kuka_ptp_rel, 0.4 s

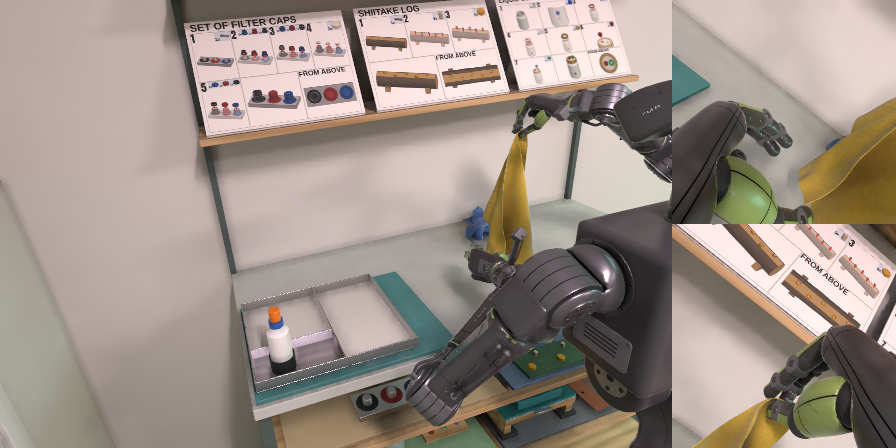R joints 95 29 -51 118 -141 96 -123, 503 -64 434, 63 12 -77, 75 15 64, 0, tips 14 38 125, 25 51 126, 7 49 125, -10 43 56, -22 41 51. L joints 19 31 -51 139 -21 -72 131, 437 40 134, 59 -74 -31, -78 -62 0, 57, tips 15 -11 124, 24 -83 125, 6 -83 125, -10 -40 66, -21 -39 59. Torso joints 405. Base. Camera -406 671 699, 88 -23 -41, -28 -95 -9

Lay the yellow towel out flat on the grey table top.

R: PTP_REL {A1 0.03, A2 0.01, A3 0.03, A4 0.10, A5 0.02, A6 0.09, A7 0.05}
L: PTP_REL {A1 0.70, A2 -2.18, A3 -0.67, A4 -2.35, A5 -0.75, A6 0.41, A7 -0.30}
L: GRIP(57.8)
L: SET_thumb({thumb_x 0.2, thumb_y 0.7, thumb_z -0.5})
L: SET_index({index_x 0.0, index_y -0.3, index_z 0.0})
L: SET_middle({middle_x 0.0, middle_y -1.0, middle_z -0.6})
L: SET_ring({ring_x 0.0, ring_y 0.0, ring_z 1.4})
